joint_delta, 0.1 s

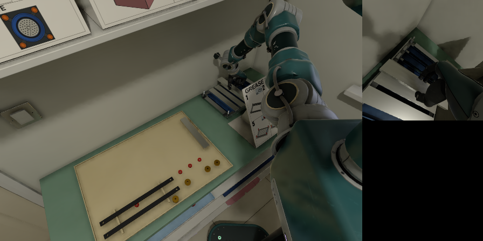R joints 46 104 -112 72 -88 44 -60, 52 -746 933, 11 8 -99, -80 -59 -13, 29, tips 15 25 124, 24 69 125, 6 69 125, -10 43 56, -22 41 51. Torso joints 850. Base. Camera 259 112 1649, 8 -65 -76, -100 -4 -7

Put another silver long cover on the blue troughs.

R508473420419618444397485t501516496i499492498m500492498r500500500l501500500
